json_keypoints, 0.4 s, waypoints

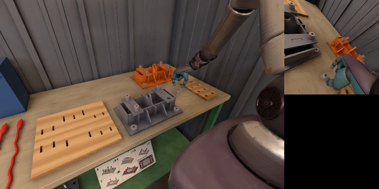R 536 -254 47, 0 0 -100, 90 44 0, 19, tips 15 23 124, 15 70 125, 6 44 74, -10 40 66, -22 39 60. Base. Camera 60 273 434, 71 -42 -56, -50 -87 1
{"arm": {"points": [536.7, -254.0, 167.1, 518.7, -262.1, 47.2, 553.6, -245.2, 47.0], "thumb": [14.8, 23.2, 124.4], "index": [15.3, 70.2, 125.3], "middle": [6.1, 43.8, 73.9], "ring": [-9.6, 40.4, 65.8], "little": [-21.6, 39.2, 59.8]}, "base": [0.0, 0.0, 0.000]}

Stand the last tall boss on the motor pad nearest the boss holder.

{"arm": {"points": [536.5, -254.9, 166.7, 514.1, -265.2, 46.7, 557.9, -244.0, 46.6], "thumb": [14.8, 15.2, 126.4], "index": [16.3, 81.2, 127.4], "middle": [6.1, 44.8, 84.9], "little": [-21.4, 39.2, 60.0]}, "base": [0.0, -0.1, 0.000]}
